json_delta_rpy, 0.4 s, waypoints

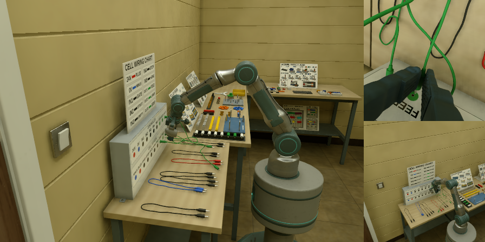R 655 16 91, 27 -25 -93, -14 94 -30, 8. Base. Camera 125 1365 716, 30 -89 -34, -95 -32 0

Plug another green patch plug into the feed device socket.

{"arm": {"position": {"x": 1.6, "y": -2.6, "z": -1.3}, "rotation": {"roll": -0.6, "pitch": 0.2, "yaw": 0.1}, "grip": 0.05}, "base": {"forward": -0.1, "left": 0.0, "turn_left": 0.0}}
